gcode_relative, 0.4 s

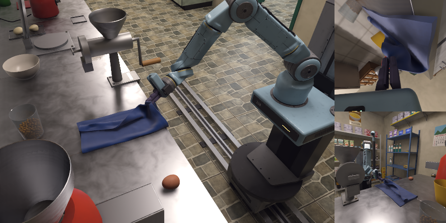R 710 -104 56, 89 35 -30, -43 37 -83, 3. Base. Camera 973 630 711, -31 -67 -67, -91 41 0

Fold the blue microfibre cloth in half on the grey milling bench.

G91 G1 X-19.1 Y-26.3 Z-25.4 A27.0 B0.0 C-6.0 S0.3
